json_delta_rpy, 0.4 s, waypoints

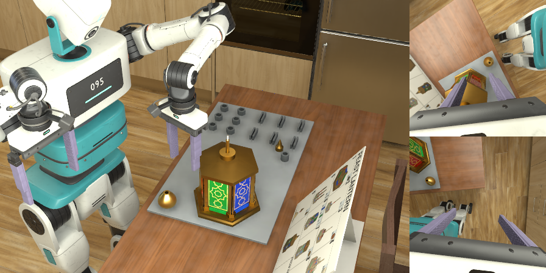R 274 -291 1167, 0 0 -100, 0 -100 0, 128. L 416 27 1084, 0 0 -100, -99 13 0, 68. Base. Camera 1096 -835 1997, -46 65 -61, 82 57 -1

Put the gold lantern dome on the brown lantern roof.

{"right": {"position": {"x": 0.0, "y": -0.4, "z": -0.3}}, "left": {"position": {"x": -52.7, "y": -9.7, "z": -46.4}, "rotation": {"roll": -0.3, "pitch": -0.1, "yaw": -21.7}}, "base": {"forward": 0.2, "left": 0.0, "turn_left": 0.0}}
